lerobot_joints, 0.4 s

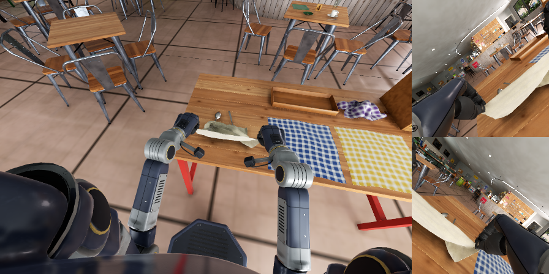R joints 26 -5 -33 121 1 -50 -4, 490 -125 162, 49 9 -87, 85 14 50, 0, tips 12 42 126, 17 50 125, 3 51 127, -12 44 120, -28 49 109. L joints 38 -6 -42 121 6 -50 -10, 491 134 162, 49 -9 -86, -85 16 -50, 0, tips 12 -42 125, 18 -52 126, 3 -50 126, -12 -48 120, -27 -49 109. Torso joints 590. Base. Head 12 54. Camera 103 15 661, 57 12 -81, 20 -98 0
{"right_j1.pos": 25.6, "right_j2.pos": -5.5, "right_j3.pos": -33.2, "right_j4.pos": 121.2, "right_j5.pos": 1.1, "right_j6.pos": -49.6, "right_j7.pos": -4.1, "right_grip.pos": 0, "right_thumb_x.pos": 12.2, "right_thumb_y.pos": 41.6, "right_thumb_z.pos": 125.5, "right_index_x.pos": 17.4, "right_index_y.pos": 49.9, "right_index_z.pos": 125.2, "right_middle_x.pos": 3.5, "right_middle_y.pos": 50.7, "right_middle_z.pos": 127.2, "right_ring_x.pos": -11.8, "right_ring_y.pos": 44.1, "right_ring_z.pos": 120.1, "right_little_x.pos": -27.6, "right_little_y.pos": 48.9, "right_little_z.pos": 109.0, "left_j1.pos": 38.1, "left_j2.pos": -6.3, "left_j3.pos": -42.0, "left_j4.pos": 121.2, "left_j5.pos": 5.7, "left_j6.pos": -49.9, "left_j7.pos": -10.2, "left_grip.pos": 0, "left_thumb_x.pos": 11.7, "left_thumb_y.pos": -41.6, "left_thumb_z.pos": 124.9, "left_index_x.pos": 17.5, "left_index_y.pos": -51.8, "left_index_z.pos": 125.8, "left_middle_x.pos": 3.2, "left_middle_y.pos": -50.4, "left_middle_z.pos": 125.6, "left_ring_x.pos": -11.7, "left_ring_y.pos": -47.7, "left_ring_z.pos": 120.3, "left_little_x.pos": -27.4, "left_little_y.pos": -48.6, "left_little_z.pos": 109.2, "t1.pos": 589.7, "forward.pos": 0.0, "left.pos": 0.0, "turn_left.pos": 0.0, "pan.pos": 11.5, "tilt.pos": 54.4}

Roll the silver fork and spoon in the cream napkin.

{"right_j1.pos": 23.5, "right_j2.pos": -20.8, "right_j3.pos": -26.7, "right_j4.pos": 121.6, "right_j5.pos": 6.4, "right_j6.pos": -36.5, "right_j7.pos": -16.5, "right_grip.pos": 0, "right_thumb_x.pos": 16.7, "right_thumb_y.pos": 67.1, "right_thumb_z.pos": 115.7, "right_index_x.pos": 19.4, "right_index_y.pos": 36.3, "right_index_z.pos": 119.5, "right_middle_x.pos": 4.7, "right_middle_y.pos": 40.6, "right_middle_z.pos": 122.2, "right_ring_x.pos": -11.8, "right_ring_y.pos": 44.6, "right_ring_z.pos": 120.6, "right_little_x.pos": -27.7, "right_little_y.pos": 49.5, "right_little_z.pos": 109.0, "left_j1.pos": 34.1, "left_j2.pos": -22.4, "left_j3.pos": -31.3, "left_j4.pos": 121.5, "left_j5.pos": 15.4, "left_j6.pos": -38.2, "left_j7.pos": -28.4, "left_grip.pos": 0, "left_thumb_x.pos": 17.6, "left_thumb_y.pos": -64.3, "left_thumb_z.pos": 115.5, "left_index_x.pos": 19.2, "left_index_y.pos": -36.9, "left_index_z.pos": 120.1, "left_middle_x.pos": 4.2, "left_middle_y.pos": -43.8, "left_middle_z.pos": 122.0, "left_ring_x.pos": -11.7, "left_ring_y.pos": -47.0, "left_ring_z.pos": 120.6, "left_little_x.pos": -27.4, "left_little_y.pos": -49.2, "left_little_z.pos": 109.1, "t1.pos": 589.7, "forward.pos": -0.1, "left.pos": 0.1, "turn_left.pos": 0.0, "pan.pos": 11.4, "tilt.pos": 54.4}
